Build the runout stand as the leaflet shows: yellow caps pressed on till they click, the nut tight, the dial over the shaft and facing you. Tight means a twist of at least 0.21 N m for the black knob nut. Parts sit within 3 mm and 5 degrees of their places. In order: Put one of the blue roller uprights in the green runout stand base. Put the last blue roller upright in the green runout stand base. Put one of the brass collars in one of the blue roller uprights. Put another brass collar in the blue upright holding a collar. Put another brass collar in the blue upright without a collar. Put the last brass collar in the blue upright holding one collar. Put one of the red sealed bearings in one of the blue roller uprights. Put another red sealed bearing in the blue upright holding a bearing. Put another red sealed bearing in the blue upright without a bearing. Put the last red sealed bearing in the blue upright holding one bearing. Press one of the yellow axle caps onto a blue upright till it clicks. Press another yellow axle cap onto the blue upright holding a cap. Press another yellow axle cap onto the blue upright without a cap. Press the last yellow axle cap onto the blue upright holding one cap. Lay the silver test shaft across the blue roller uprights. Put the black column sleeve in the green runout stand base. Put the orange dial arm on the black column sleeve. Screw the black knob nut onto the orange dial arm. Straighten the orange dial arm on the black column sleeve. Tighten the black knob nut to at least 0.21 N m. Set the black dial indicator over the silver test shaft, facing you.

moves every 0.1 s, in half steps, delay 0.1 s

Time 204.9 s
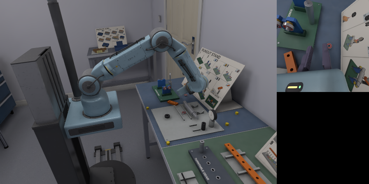C527 R559633517480557580591481536027e517542472

R539524512490534532500
R524522514495524522500
R513518513499512511500
R505512506498504504500
hold
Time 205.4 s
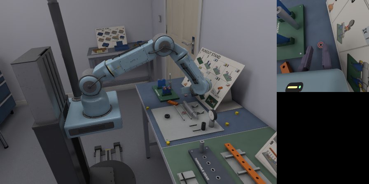C527 R565639520484558580598500519027e519548476

R500502500
hold
hold
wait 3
R500504503
R499510506
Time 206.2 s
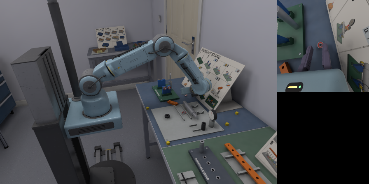C527 R565639520484558580598500519027e519548477

R499520511
R500528516
R500528516
R499520511
R498512507
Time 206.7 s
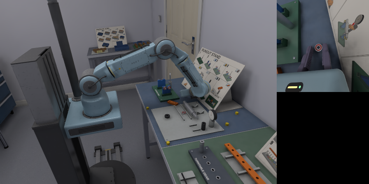C527 R565645523484558580598500519027e521553479

R498510504
hold
R500502500502500499483
hold
hold
